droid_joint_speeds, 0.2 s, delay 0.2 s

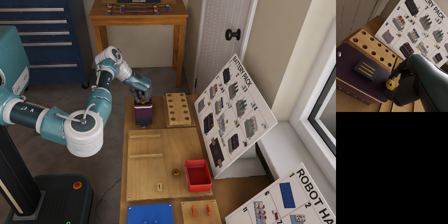R joints 78 20 -81 109 42 -94 81, 524 69 119, 3 -1 -100, 100 4 3, 11, tips 13 29 124, 16 64 126, 6 45 69, -10 41 62, -22 40 56. Torso joints 605. Camera 563 -749 758, 6 75 -65, 100 -6 2

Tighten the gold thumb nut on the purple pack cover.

[0.00, 0.00, 0.00, 0.00, 0.00, 0.00, 0.00, 0.84, -0.052, 0.013, 0.000, 0.049, -0.012, 0.000, 0.000, 0.000, 0.000, 0.000, 0.000, 0.000, 0.000, 0.000, 0.000, 0.000]
